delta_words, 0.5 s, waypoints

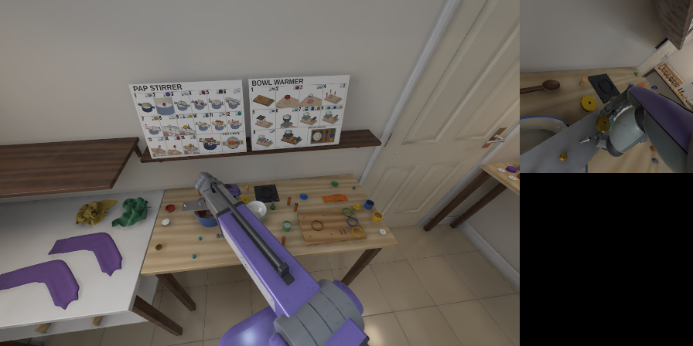R -140 781 634, 0 100 0, 83 0 56, 29, tips 15 26 122, 24 71 123, 6 70 123, -8 28 68, -17 30 59. Base. Camera 892, 0 69 73, 100 0 0

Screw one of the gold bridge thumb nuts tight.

R right 0 ccw 52 open 1t500500500i500499500m500501500r499503510l499502511 B500500500
